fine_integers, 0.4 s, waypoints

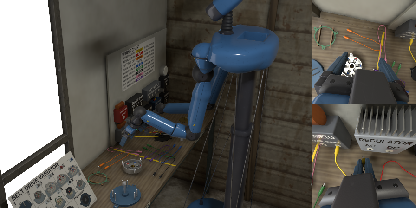R 593 -29 54, 61 20 -77, 30 -95 -1, 11. L 500 322 170, 42 0 -91, 0 -100 0, 94. Base. Camera -481 1936 1256, 40 -82 -41, -90 -44 1
59288,-2867,5404,-28217,-4330,-10194,1077,50020,32230,16991,30636,59,6824,9400,0,0,0

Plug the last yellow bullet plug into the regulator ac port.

59886,-3564,5833,-29176,-1485,-10582,14,50034,32227,16983,30633,60,6822,9400,11,-2,1
